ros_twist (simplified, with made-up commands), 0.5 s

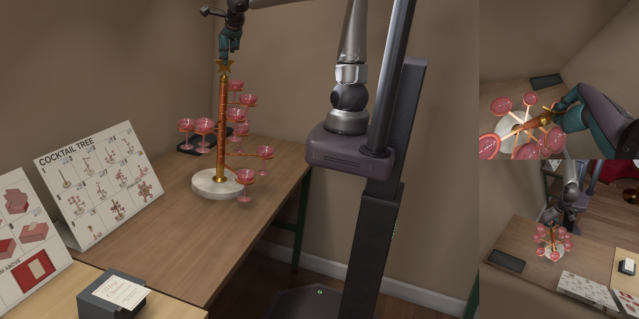R 506 6 494, 0 0 -100, 60 -80 0, 0, tips 15 38 124, 23 50 126, 6 52 125, -10 43 56, -22 42 51. Base. Camera -151 1326 775, 37 -84 -41, -90 -42 6

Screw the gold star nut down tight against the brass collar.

twist: {linear: {x: -0.002, y: -0.001, z: -0.002}, angular: {x: 0.01, y: 0.00, z: -0.67}}
gripper: {position: 0.000}
thumb: {thumb_x: 0.000, thumb_y: 0.000, thumb_z: 0.000}
index: {index_x: 0.000, index_y: 0.002, index_z: 0.001}
middle: {middle_x: 0.000, middle_y: 0.000, middle_z: 0.000}
ring: {ring_x: 0.000, ring_y: 0.000, ring_z: 0.000}
little: {little_x: 0.000, little_y: 0.000, little_z: 0.000}
cmd_vel: {linear: {x: 0.000, y: 0.000}, angular: {z: 0.000}}
